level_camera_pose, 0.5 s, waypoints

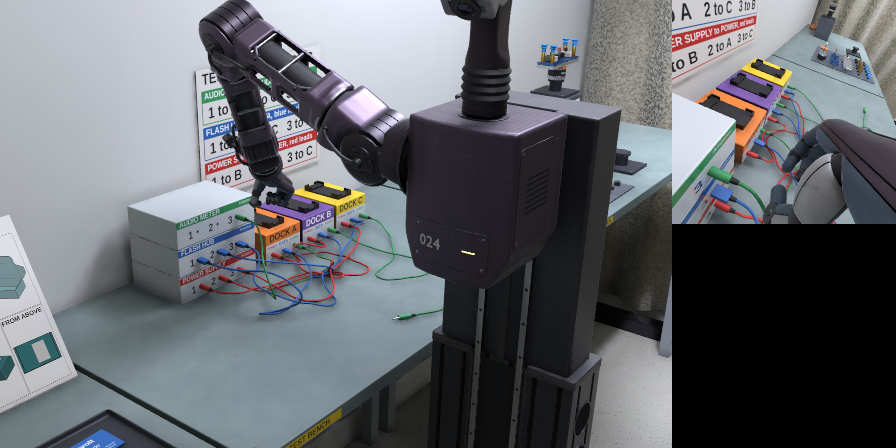R -145 606 1627, -35 92 19, 67 10 74, 7, tips 14 25 91, 15 53 92, 5 36 63, -8 33 55, -18 33 50. Base. Camera 1642, 0 37 93, 100 -1 0
R464652657465592519567510574007t500500500i500500500m500500500r500500500l500500500 B500500500

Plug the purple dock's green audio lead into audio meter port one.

R464652656465592519567510574007m500500499l500500499 B462526500
